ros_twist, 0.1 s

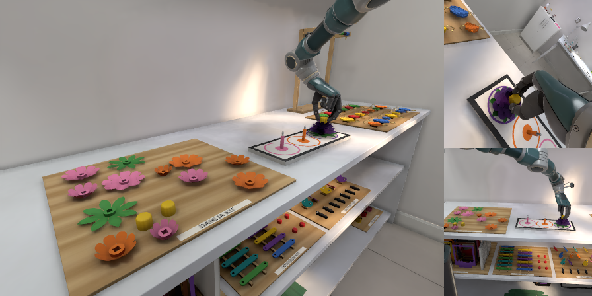R 263 -698 77, 0 1 -100, -100 -9 0, 22, tips 15 27 124, 24 63 126, 6 64 126, -10 43 57, -22 42 51. Base. Camera 100 158 261, 54 -77 -35, -82 -57 -2

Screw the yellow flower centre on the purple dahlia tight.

twist: {linear: {x: 0.000, y: 0.000, z: 0.000}, angular: {x: 0.00, y: 0.00, z: 0.00}}
gripper: {position: 0.026}
thumb: {thumb_x: 0.000, thumb_y: -0.011, thumb_z: 0.001}
index: {index_x: -0.001, index_y: 0.014, index_z: 0.001}
middle: {middle_x: 0.000, middle_y: 0.009, middle_z: 0.000}
ring: {ring_x: 0.000, ring_y: 0.000, ring_z: 0.000}
little: {little_x: 0.000, little_y: 0.000, little_z: 0.000}
cmd_vel: {linear: {x: 0.000, y: 0.000}, angular: {z: 0.00}}
